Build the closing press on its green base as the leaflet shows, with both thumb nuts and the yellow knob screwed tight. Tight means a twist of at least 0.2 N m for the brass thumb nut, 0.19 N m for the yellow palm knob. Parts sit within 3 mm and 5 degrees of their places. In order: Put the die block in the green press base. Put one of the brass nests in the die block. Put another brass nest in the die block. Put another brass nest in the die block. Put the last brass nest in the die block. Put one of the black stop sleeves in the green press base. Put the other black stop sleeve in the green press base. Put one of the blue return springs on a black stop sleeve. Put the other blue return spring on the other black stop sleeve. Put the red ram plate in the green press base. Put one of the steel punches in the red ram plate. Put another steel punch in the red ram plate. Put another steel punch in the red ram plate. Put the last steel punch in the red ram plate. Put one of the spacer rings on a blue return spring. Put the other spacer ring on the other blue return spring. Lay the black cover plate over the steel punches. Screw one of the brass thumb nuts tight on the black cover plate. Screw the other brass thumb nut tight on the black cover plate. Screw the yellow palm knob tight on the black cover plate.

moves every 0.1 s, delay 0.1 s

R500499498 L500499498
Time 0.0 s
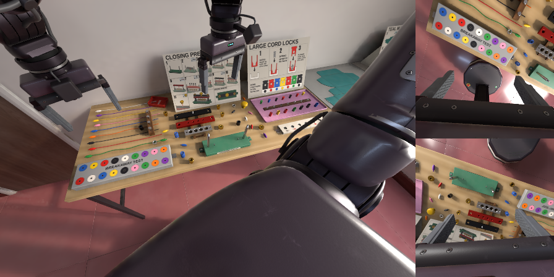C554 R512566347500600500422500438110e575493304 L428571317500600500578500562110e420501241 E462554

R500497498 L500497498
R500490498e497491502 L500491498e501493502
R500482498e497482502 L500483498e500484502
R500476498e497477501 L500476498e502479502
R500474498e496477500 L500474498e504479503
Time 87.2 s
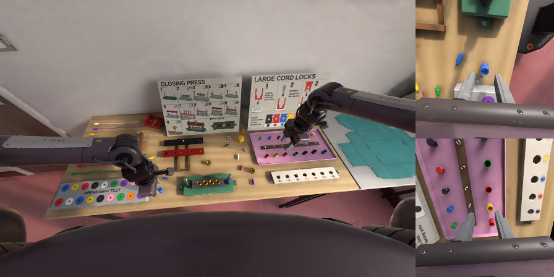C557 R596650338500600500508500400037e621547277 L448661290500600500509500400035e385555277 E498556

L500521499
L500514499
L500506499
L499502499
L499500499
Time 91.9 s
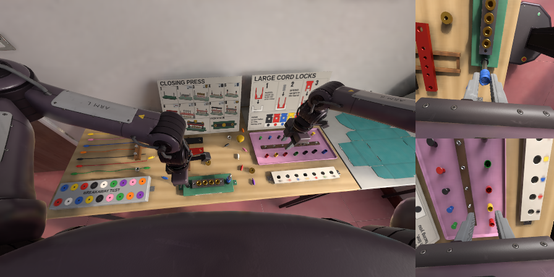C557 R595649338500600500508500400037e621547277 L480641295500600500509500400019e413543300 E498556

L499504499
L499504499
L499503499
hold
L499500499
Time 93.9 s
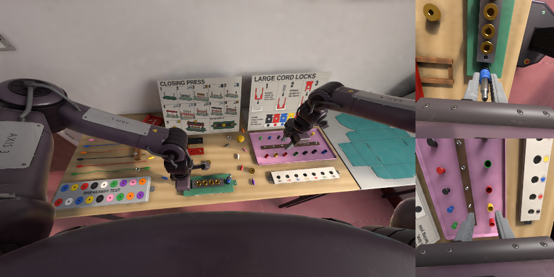C557 R595650338500600500508500400037e621547277 L479659295500600500508500400019e415553301 E498556

hold
hold
hold
hold
L498489500
L496480502
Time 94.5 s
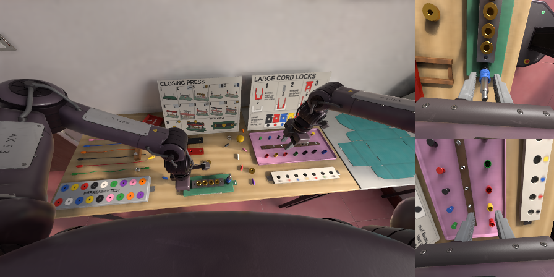C557 R595650338500600500508500400037e621547277 L479658295500600500508500400031e415553301 E498556

L489482508
L481490517500500500521
L477500531
L473506550
L484512554e504499502
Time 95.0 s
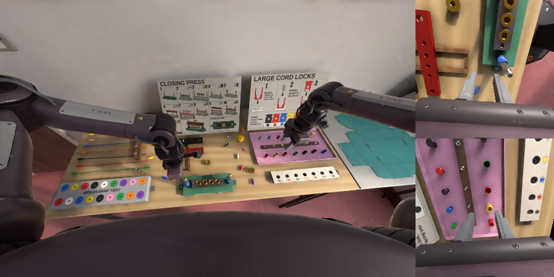C557 R595650339500600500508500400037e621547278 L471653306500600500508500400031e407548298 E498556

L495512556
L502509553
L503508546501499500500
L501507534
L499504523
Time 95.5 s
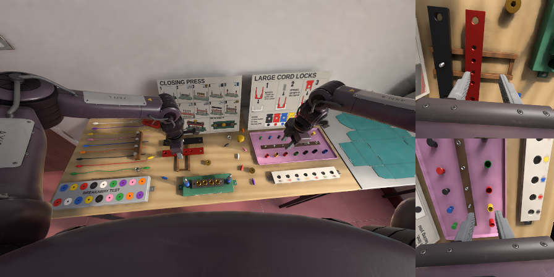C557 R595649338500600500508500400037e621546276 L470658334500600499509499400052e414549301 E498556

L498502511
L499500502
hold
hold
L500506499
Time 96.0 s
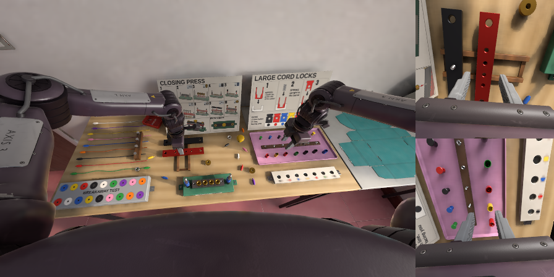C557 R595649338500600500508500400037e621546276 L470659338500600500509500400052e417551302 E498556

L500514500
L500520499
L500522499e510511503
L500519499
L499512499
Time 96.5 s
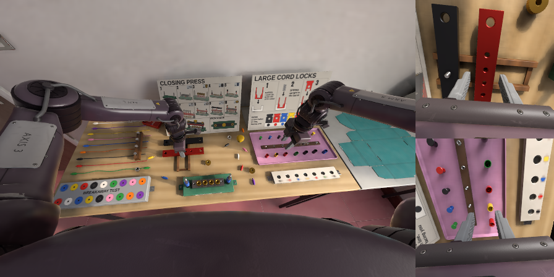C557 R595649338500600500508500400037e621547276 L470668339500600500509500400052e420555303 E498556

L499506499
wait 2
L499499499500500500460
L499499499500500500460
L499499499500500500460
hold
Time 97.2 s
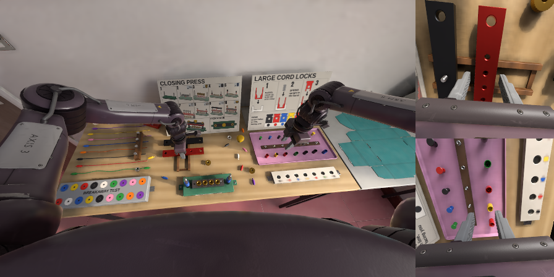C557 R595649338500600500508500400037e621547276 L470671339500600500509500400052e421557303 E498556

L499499499500500500460
L499499499500500500464
hold
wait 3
L499488499
L500476498
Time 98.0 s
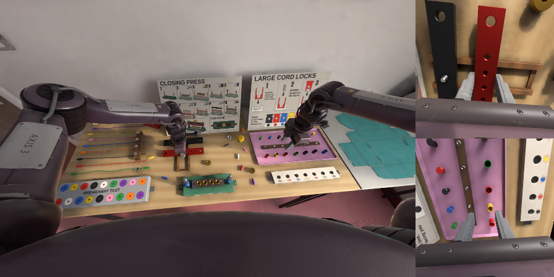C557 R595649338500600500508500400037e621547276 L470670338500600500509500400036e421557303 E498556

L503465496
L507460490
L517462480e500479500
L526468470
L532470464
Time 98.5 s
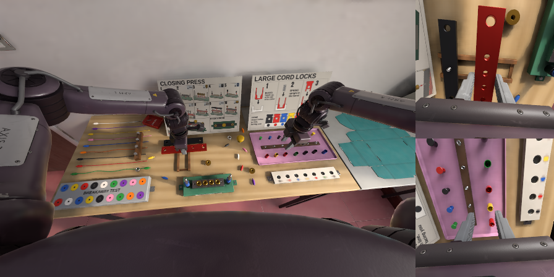C557 R596650338500600500508500400037e622547276 L476652333500600500509500400036e418548302 E498556

L533471462
L531473465
L527476469e519485504
L520482476e519481503
L513487483e513485501
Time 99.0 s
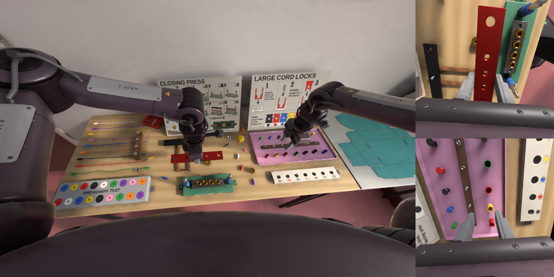C557 R595649338500600500508500400037e621546277 L492638315500600500509500400036e424541304 E498556

L506493492
hold
hold
hold
L504501490
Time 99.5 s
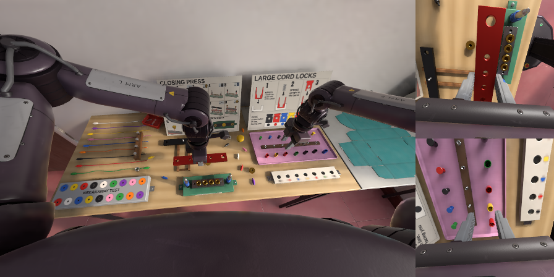C557 R595649338500600500508500400037e621546276 L495635312500600500509500400036e428537304 E498556

L509504480
L513507472501501500500
L515509469
L512509474
L507507482
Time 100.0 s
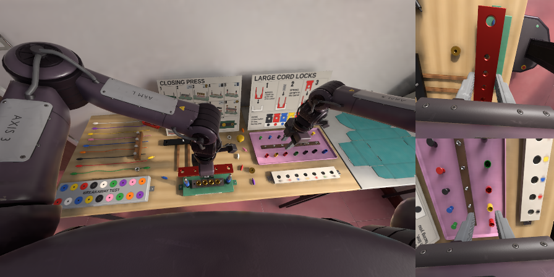C557 R595649338500600500508500400037e621546276 L501639300500600500508501400036e433540306 E498556

L502503491
hold
L499499499
hold
hold
L500500498
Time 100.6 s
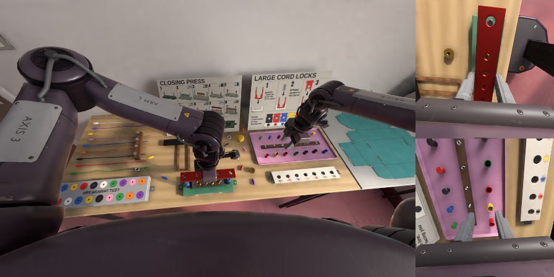C557 R595649338500600500508500400037e621546276 L503641297500600500508500400036e436542307 E498556

L500501497
L499503498
L499504499
L499504499
L499503499
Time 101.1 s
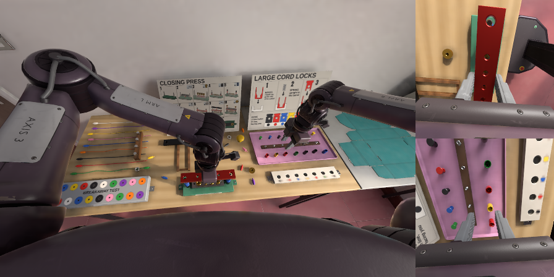C557 R595649338500600500508500400037e621546276 L503643297500600500508500400036e437543307 E498556

L499503499
L499503499
L499504499
L499504499
L499503499
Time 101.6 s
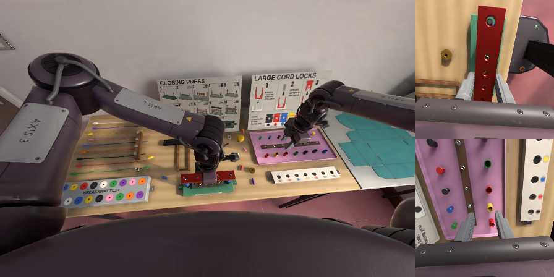C557 R595649338500600500508500400037e621546276 L503645297500600500508500400036e437545307 E498556

L499503499e503500500
L499503498e503500500
L499501498e502501500
Le501501500
hold
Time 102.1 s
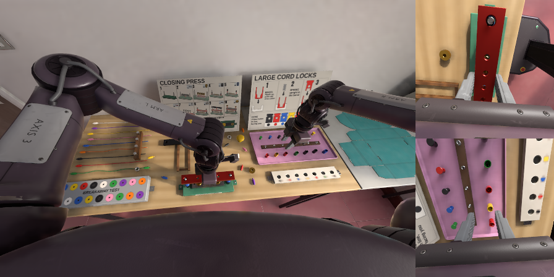C557 R595649338500600500508500400037e621546276 L503647297500600500508500400036e438545307 E498556

hold
hold
L500506498
L500513498
L499515498
L499513498500501500515
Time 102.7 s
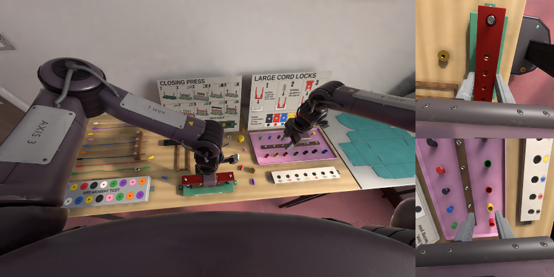C557 R595649338500600500508500400037e621547276 L503650297500600500509500400036e438547308 E498556

L499507498500501500512
hold
hold
hold
L499499500
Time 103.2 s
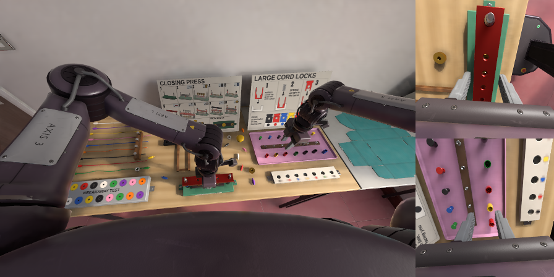C557 R595649338500600500508500400037e621547277 L503654296500600500508500400051e439550308 E498556

hold
hold
hold
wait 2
L498489500
L495479502
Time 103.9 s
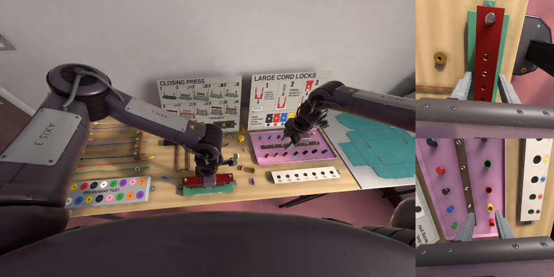C557 R595649338500600500508500400037e621547277 L503654297500600500508500400048e439550308 E498556

L486480509
L475488516500500500483e476485495
L462496525
L453501532
L449504535
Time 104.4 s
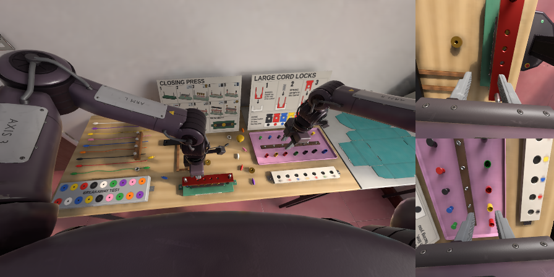C557 R595649338500600500508500400037e621546277 L490647306500600500508500400048e427543305 E498556

L449504535
L449503535e469496485
L449503535e475495486
L450503535e479496487
L450503534e483500489
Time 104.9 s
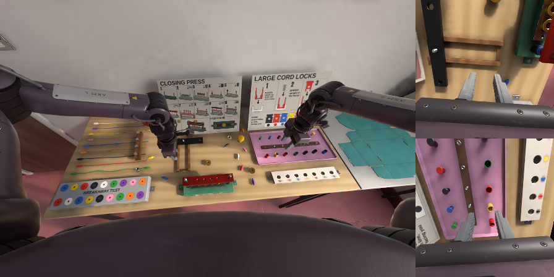C557 R595649338500600500508500400037e621547277 L462649326500600500508500400031e408541297 E498556

L449503535e486502491
L449503535e490509494
L449504534e494511497
L449504534e500510501
L449503535e502512503
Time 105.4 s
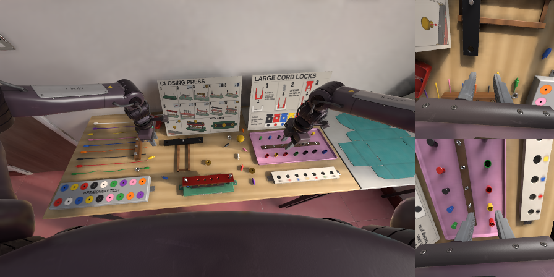C557 R596649338500600500508500400037e622547276 L435652346500600500508500400031e400543292 E498556

L451503534e507515507
L453502533e513517511
L458502530e519517514
L468502522
L479500514
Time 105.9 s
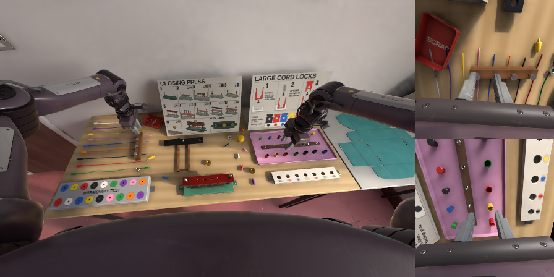C557 R596649338500600500508500400037e622546276 L410653364500600500508500400031e404550295 E498556

L490499506
L497499501
hold
hold
hold
hold
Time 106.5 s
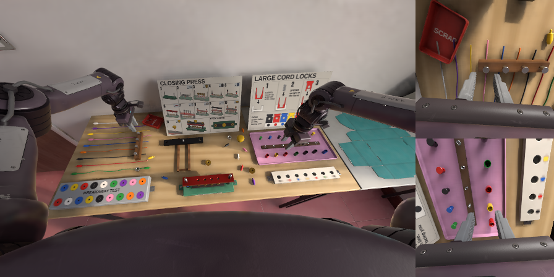C557 R596649338500600500508500400037e622547276 L406654367500600500508500400031e408552297 E498556

L500499497
L501499497
hold
hold
hold
L499511497
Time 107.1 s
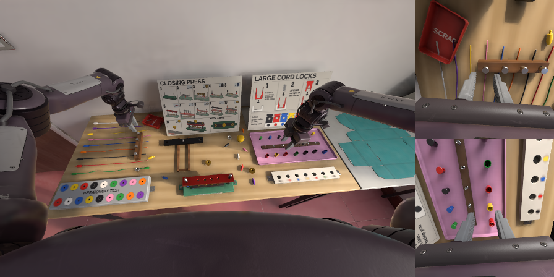C557 R596649338500600500508500400037e622547276 L406654367500600500508500400031e407552297 E498556

L499523496
L499526497
L499520498
L500511498
L500503498
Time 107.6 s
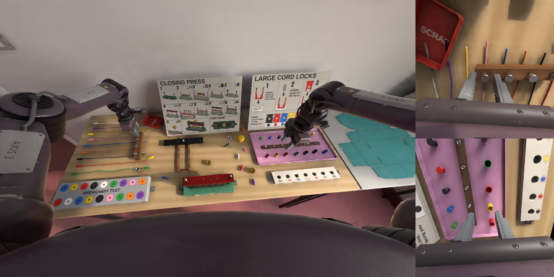C557 R596649338500600500508500400037e622547276 L406664366500600500508500400031e410559298 E498556

hold
L500499498500500500469
hold
hold
hold
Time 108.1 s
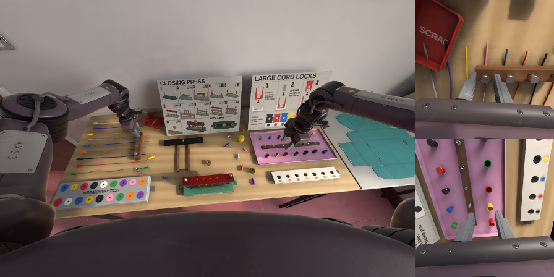C557 R596649338500600500508500400037e622547276 L406665366500600500508500400027e411560299 E498556

hold
hold
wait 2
L500486498
L500472497
L503464495
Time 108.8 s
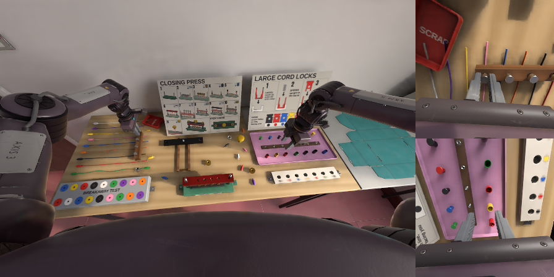C557 R596649338500600500508500400037e622547276 L406663366500600500508500400014e410558298 E498556

L509465492
L523475484
L537487475
L547493468e491490492
L552495465
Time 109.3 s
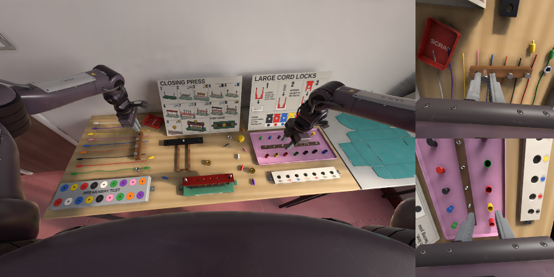C557 R596649338500600500508500400037e622547276 L416648360500600500508500400014e401548293 E498556

L554495465
L553495465
L553496465
L553496465
L553495465e516500512
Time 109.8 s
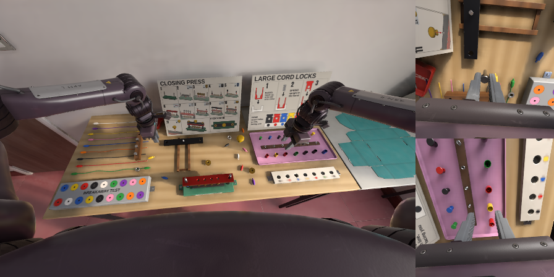C557 R596649338500600500508500400037e621547276 L444646341500600501508501400014e399546291 E498556

L553495465e521498515
L553496465
L554496465
L553495465
L552495465e542493518
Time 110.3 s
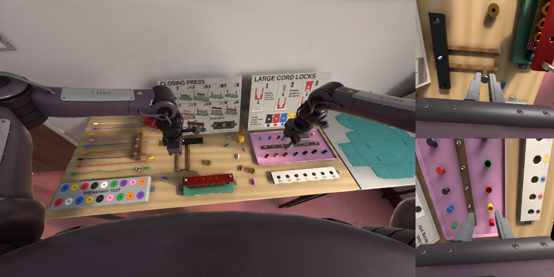C557 R595650338500600500508500400037e621547277 L474644323500600500508500400014e410547299 E498556

L552496465e547491517
L552495466e546498514
L550496466e550496510
L545498470e550493506
L533500478e536498503
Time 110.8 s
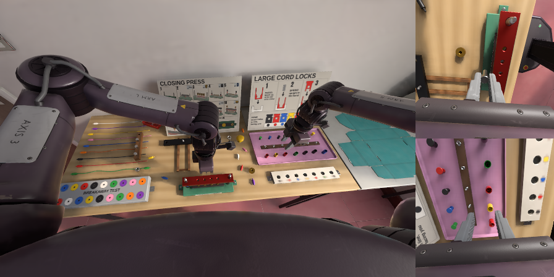C557 R595649338500600500508500400037e621547277 L503641304500600500508500400014e435544307 E498556

L521502485e523503501
L509502492
L502500497
hold
hold
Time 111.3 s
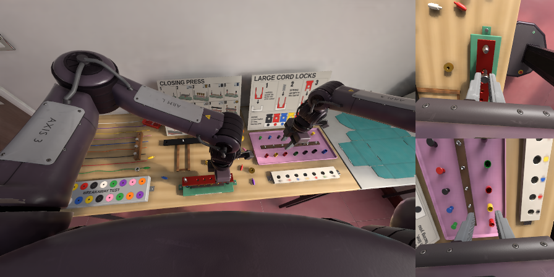C557 R595649338500600500508500400037e621547277 L513642297500600500508500400014e447544308 E498556

hold
hold
hold
L498500500
hold
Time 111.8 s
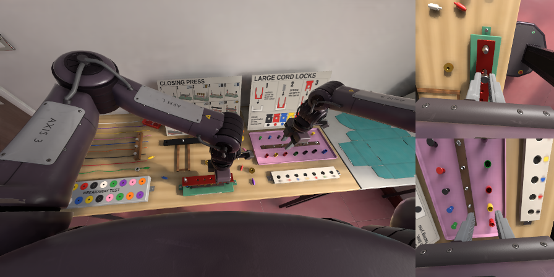C557 R595649338500600500508500400037e621547277 L514642297500600500508500400014e447544308 E498556

hold
hold
L498499499
L497499499
L497500499
L498503499
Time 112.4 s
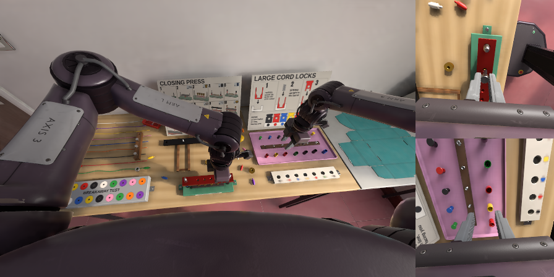C557 R595649338500600500508500400037e621547277 L513642298500600500508500400014e446544308 E498556

L499505499
L500505499
L499504499
L499504499
L499505499
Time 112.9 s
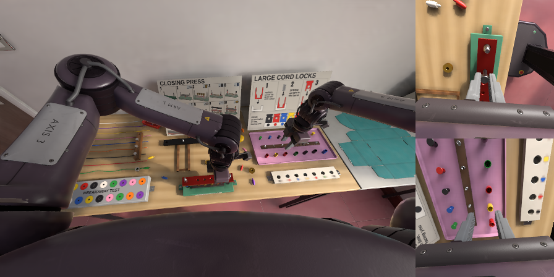C557 R595649338500600500508500400037e621547277 L513645298500600500508500400014e446545308 E498556

L499505499
L499505499
L499505498
L499505498
L499504499
